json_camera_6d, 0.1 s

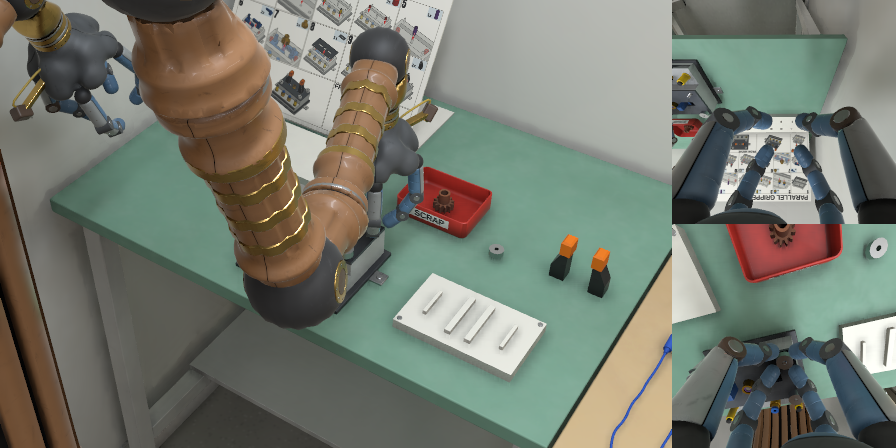R 57 -11 1562, -1 75 66, -5 66 -75, 27, tips 0 -23 178, 23 0 178, -1 23 178, -23 1 178. L -336 -181 1542, 26 41 87, -94 33 12, 50, tips 0 35 179, 35 0 179, 0 -35 179, -34 0 179. Base. Camera 1102, 0 -75 -66
{"right": {"position": [0.057, -0.011, 1.562], "rotation": [0.999, 0.037, -0.033, -0.049, 0.657, -0.753], "gripper": 0.027, "thumb": [0.000, -0.023, 0.178], "index": [0.023, 0.000, 0.178], "middle": [-0.001, 0.023, 0.178], "ring": [-0.023, 0.001, 0.178]}, "left": {"position": [-0.336, -0.181, 1.542], "rotation": [0.236, 0.851, -0.470, -0.937, 0.328, 0.122], "gripper": 0.050, "thumb": [0.000, 0.035, 0.179], "index": [0.035, 0.000, 0.179], "middle": [0.000, -0.035, 0.179], "ring": [-0.034, 0.000, 0.179]}, "base": [0.000, 0.000, 0.000]}

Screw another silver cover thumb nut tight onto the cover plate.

{"right": {"position": [0.057, -0.012, 1.561], "rotation": [1.000, 0.000, 0.010, 0.008, 0.657, -0.754], "gripper": 0.028, "thumb": [0.000, -0.024, 0.178], "index": [0.023, 0.000, 0.178], "middle": [-0.001, 0.024, 0.179], "ring": [-0.024, 0.000, 0.179]}, "left": {"position": [-0.336, -0.181, 1.542], "rotation": [0.236, 0.851, -0.469, -0.937, 0.327, 0.122], "gripper": 0.049, "thumb": [0.000, 0.034, 0.178], "index": [0.035, 0.000, 0.178], "middle": [0.000, -0.034, 0.178], "ring": [-0.034, 0.000, 0.178]}, "base": [0.000, 0.000, 0.000]}
